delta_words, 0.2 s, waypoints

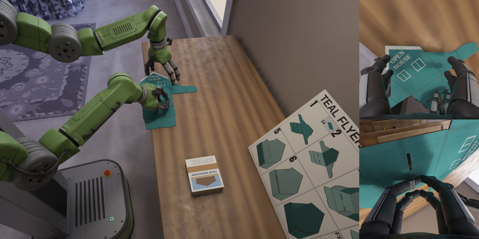R -59 642 612, 44 75 49, -16 -47 87, 0, tips 18 -2 144, 18 8 147, -18 6 147, -18 -5 147. L -67 624 755, 6 100 2, 85 -4 -52, 120, tips 18 68 147, 18 -68 147, -18 -68 147, -18 67 147. Base. Camera 1406, 1 78 63, 100 -1 0

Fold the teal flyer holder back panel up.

R down 5 tipaway 0t501508496i500480490m500482490r500518490 L left 17 up 2 away 13 tipaway 2 ccw 7 tipright 5 close 28t500488500i500518500m500519500r500480500 B500500500
